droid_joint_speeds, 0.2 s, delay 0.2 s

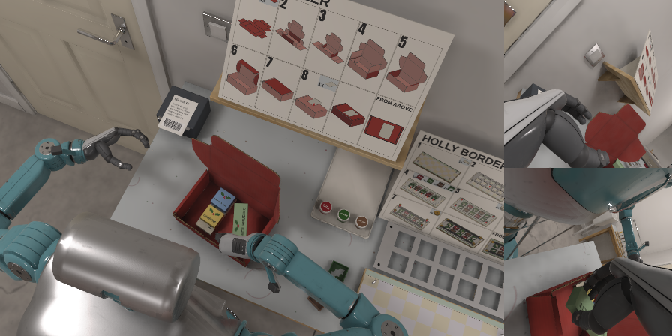R joints 49 49 -69 138 59 -58 -35, 308 -62 961, 37 12 -92, -31 95 0, 30, tips 15 22 124, 23 65 125, 4 68 125. L joints -14 49 8 104 142 -51 -6, 382 264 1041, -6 -100 -1, -100 6 0, 60, tips 15 -10 124, 21 -84 125, 4 -84 125. Torso joints 360. Base. Camera 9 -245 2281, 35 17 -92, 44 -90 0

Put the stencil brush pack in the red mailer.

[-0.11, -0.76, -0.10, -0.22, -0.89, -0.59, 0.83, 0.84, 0.006, 0.001, 0.003, 0.000, 0.000, 0.000, 0.000, 0.000, 0.000, 0.00, 0.00, 0.00, 0.00, 0.00, 0.00, 0.00, 0.37, 0.000, 0.000, 0.000, 0.000, 0.000, 0.000, 0.000, 0.000, 0.000, 0.000, 0.000, 0.000, 0.00]
